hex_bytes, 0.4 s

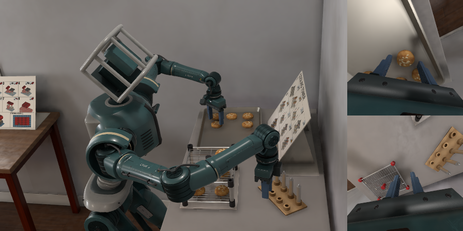R 194 946 1141, 0 100 0, 43 0 90, 29. L 81 1085 1870, 0 100 0, -59 0 81, 68. Base. Camera 1127, -5 49 87, 99 11 0

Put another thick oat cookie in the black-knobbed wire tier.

800800800800800800BD87FB807915800800800612800800800
